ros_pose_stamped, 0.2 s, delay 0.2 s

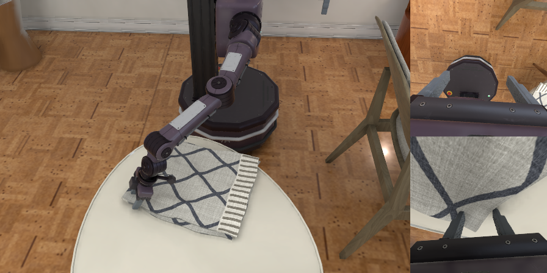R -289 -768 368, -44 -7 -89, 31 -95 -8, 53. L 372 -48 765, 0 0 -100, 0 -100 0, 110. Camera 87 -1522 1489, -10 69 -71, 99 11 -3
right_pose: {position: {x: -0.2886, y: -0.7675, z: 0.3685}, orientation: {x: -0.960, y: -0.161, z: 0.230, w: 0.003}}
right_gripper: {position: 0.0531}
left_pose: {position: {x: 0.3723, y: -0.0484, z: 0.7651}, orientation: {x: -1.000, y: 0.000, z: 0.001, w: 0.001}}
left_gripper: {position: 0.1100}

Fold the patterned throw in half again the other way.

right_pose: {position: {x: -0.2893, y: -0.7656, z: 0.3653}, orientation: {x: -0.961, y: -0.160, z: 0.227, w: 0.002}}
right_gripper: {position: 0.0336}
left_pose: {position: {x: 0.3722, y: -0.0487, z: 0.7652}, orientation: {x: -1.000, y: 0.000, z: 0.000, w: 0.001}}
